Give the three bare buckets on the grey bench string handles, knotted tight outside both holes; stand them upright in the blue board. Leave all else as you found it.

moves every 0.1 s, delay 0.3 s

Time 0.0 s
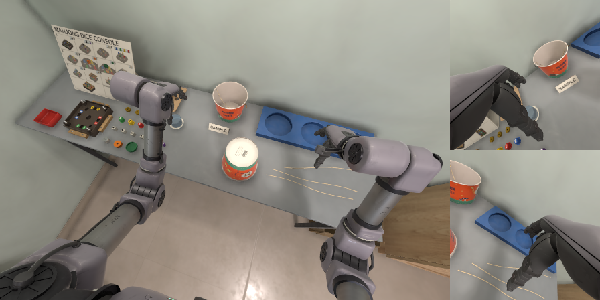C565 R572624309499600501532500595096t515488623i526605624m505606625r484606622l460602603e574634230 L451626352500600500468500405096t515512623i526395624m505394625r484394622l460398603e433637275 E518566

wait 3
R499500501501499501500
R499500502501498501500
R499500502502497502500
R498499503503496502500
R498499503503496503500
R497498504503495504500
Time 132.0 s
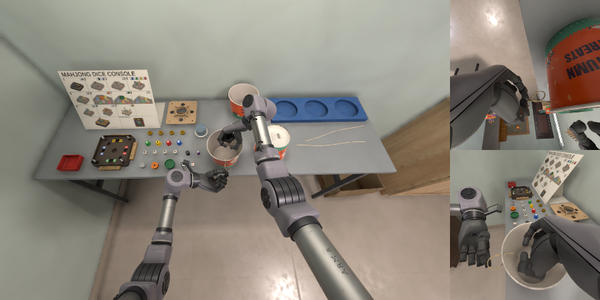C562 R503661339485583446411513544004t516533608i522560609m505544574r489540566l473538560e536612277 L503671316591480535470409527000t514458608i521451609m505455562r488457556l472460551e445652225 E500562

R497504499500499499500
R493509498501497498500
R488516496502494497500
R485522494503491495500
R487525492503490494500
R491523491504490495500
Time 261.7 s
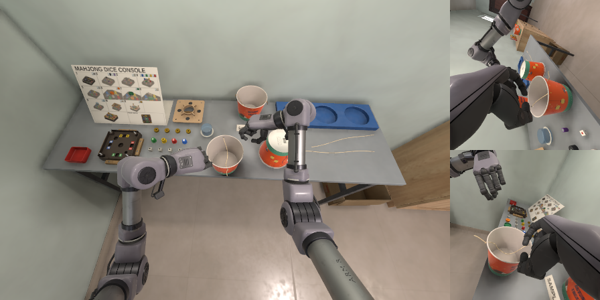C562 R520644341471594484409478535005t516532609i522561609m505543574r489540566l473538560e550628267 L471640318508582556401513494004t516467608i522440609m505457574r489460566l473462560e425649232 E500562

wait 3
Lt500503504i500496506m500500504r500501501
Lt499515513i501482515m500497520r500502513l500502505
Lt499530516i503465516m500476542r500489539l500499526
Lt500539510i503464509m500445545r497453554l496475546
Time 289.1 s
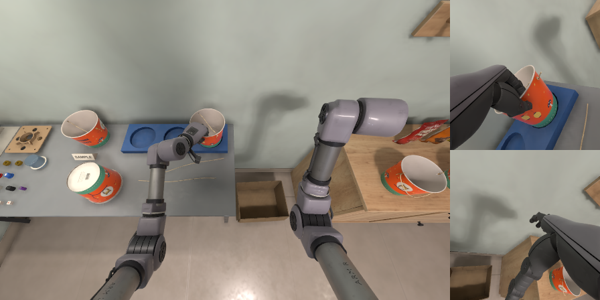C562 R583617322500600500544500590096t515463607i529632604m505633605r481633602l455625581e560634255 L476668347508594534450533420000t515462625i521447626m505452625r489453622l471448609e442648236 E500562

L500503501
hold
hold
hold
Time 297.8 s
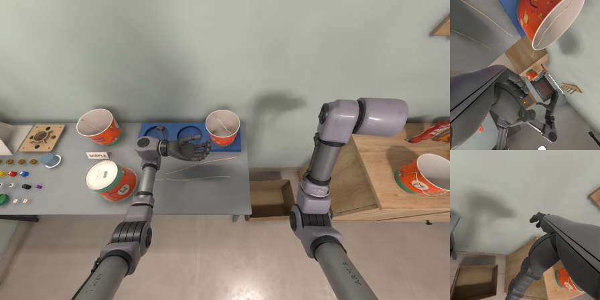C562 R586617329500600500544500590096t515463607i529632604m505633605r481633602l455625581e564634262 L484637332580440500440420501038t515479624i523426626m505427625r487426622l466426609e435642252 E500562

B499507500
B499507500
B499508500
B499509500
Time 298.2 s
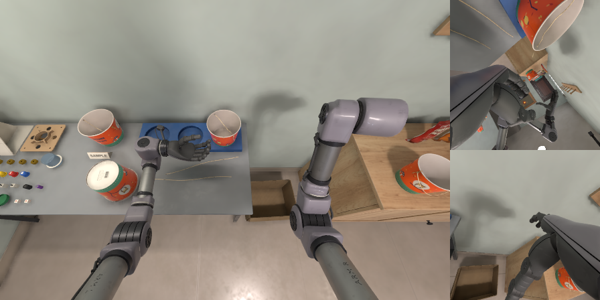C562 R582616328500600500544500590096t515463607i529632604m505633605r481633602l455625581e560633261 L479636331580440500440420501038t515479624i523426626m505427625r487426622l466426609e431641250 E500562

B499510500
B499510500
B499510500
B499510500
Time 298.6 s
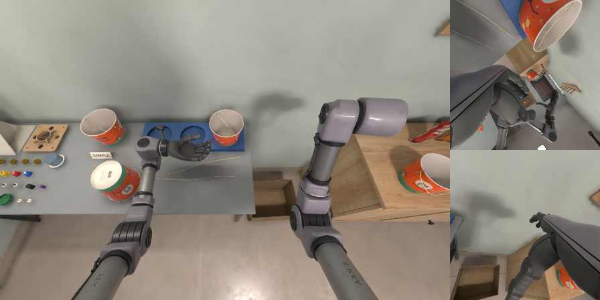C563 R581613327500600500543500590096t515463607i529632604m505633605r481633602l455625581e559630260 L478633329580440500440420500038t515479624i523426626m505427625r487426622l466426609e430638248 E500562

B499511500
B499511500
B499511500
B499511500
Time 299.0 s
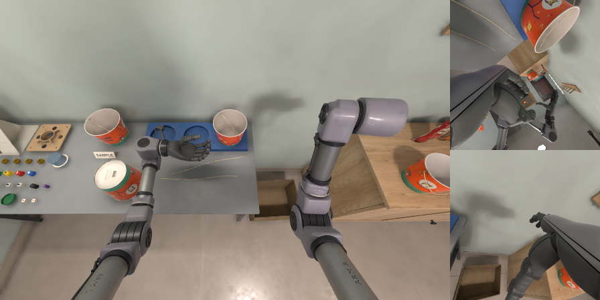C562 R581616327500600500543500590096t515463607i529632604m505633605r481633602l455625581e560633260 L479635329580440501440420500038t515479624i523426626m505427625r487426622l466426609e431640248 E500562

B499511500
B499510500
B499510500
B499509500
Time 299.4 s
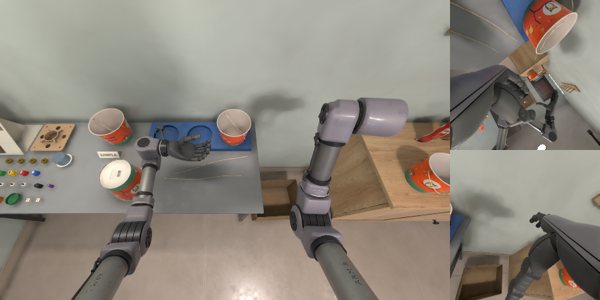C562 R584614326500600500543500590096t515463607i529632604m505633605r481633602l455625581e562631259 L481633329580440500440420501038t515479624i523426626m505427625r487426622l466426609e433638248 E500562

B499509500
B499508501
B499507500
B499507500
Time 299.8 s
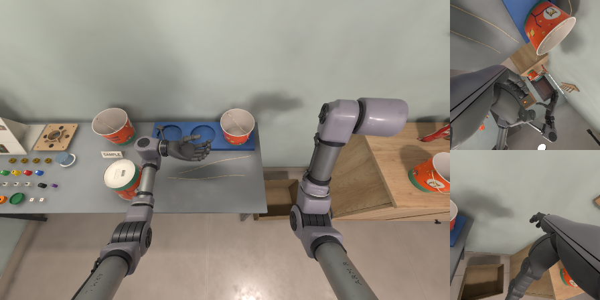C562 R583616329500600500544500590096t515463607i529632604m505633605r481633602l455625581e560633262 L480635332580440499440420501038t515479624i523426626m505427625r487426622l466426609e431640252 E500562

B500506500
B500505500
B500504500
hold
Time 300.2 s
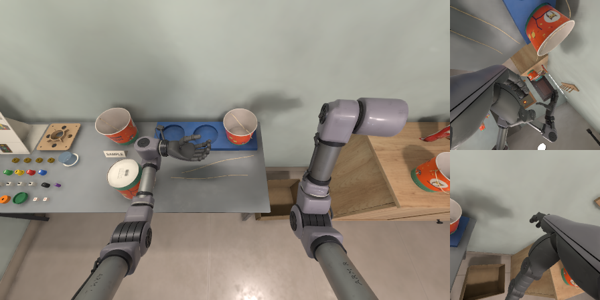C562 R579615332500600500543500590096t515463607i529632604m505633605r481633602l455625581e557632265 L476635334580440501440420500038t515479624i523426626m505427625r487426622l466426609e428640253 E500562

B500501500
hold
hold
B500501500
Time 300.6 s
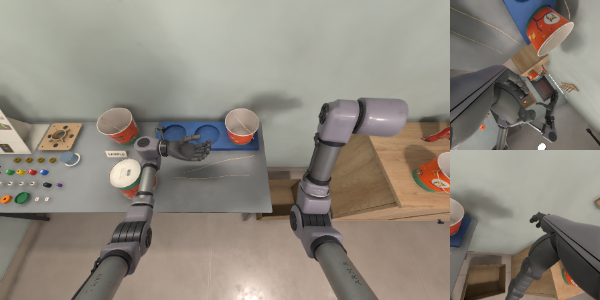C562 R583615329500600500543500590096t515463607i529632604m505633605r481633602l455625581e562632262 L480634331580440501440420500038t515479624i523426626m505427625r487426622l466426609e434639250 E500562

hold
B499502500
hold
B500502500
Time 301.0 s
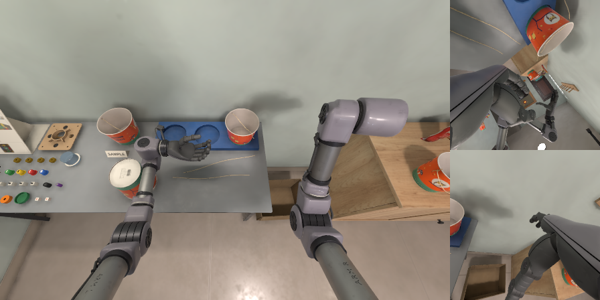C562 R583615329500600500543500590096t515463607i529632604m505633605r481633602l455625581e562632262 L480634331580440501440420500038t515479624i523426626m505427625r487426622l466426609e434639250 E500562

B500502500
B500503500
B500503500
B500504500
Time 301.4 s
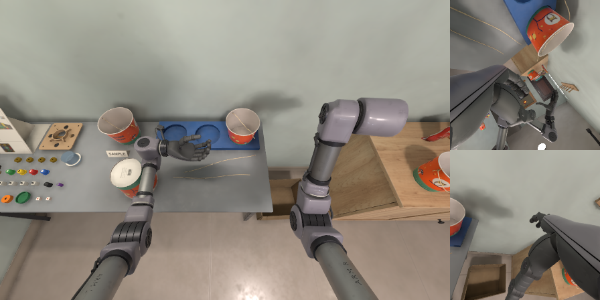C562 R583616336500600500542500591096t515463607i529632604m505633605r481633602l455625581e562632268 L480635337580440501440420500038t515479624i523426626m505427625r487426622l466426609e433640255 E500562

B499504500
B499504500
B500504500
B500504500
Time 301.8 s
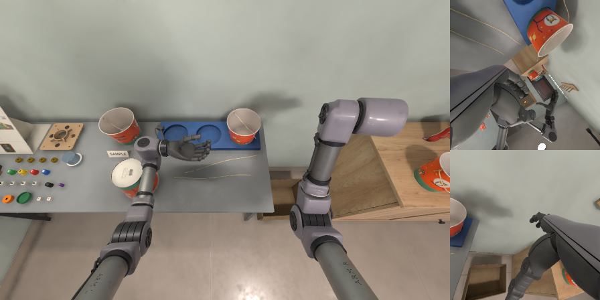C562 R582616335500600500542500591096t515463607i529632604m505633605r481633602l455625581e562633268 L479635337580440501440420500038t515479624i523426626m505427625r487426622l466426609e433640255 E500562

B500504500
B499505500
B499505500
B499505500
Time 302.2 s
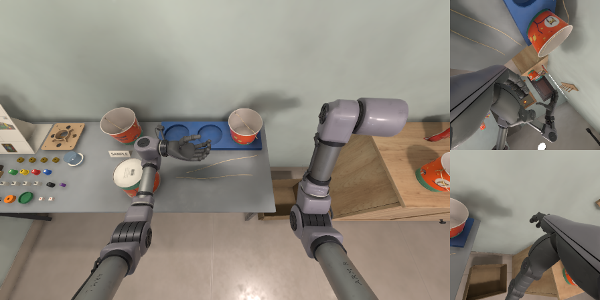C562 R583614329500600500544500590096t515463607i529632604m505633605r481633602l455625581e562631262 L480634331580440500440420501038t515479624i523426626m505427625r487426622l466426609e433639250 E500562

B500505500
B500506500
B500506500
B499506500
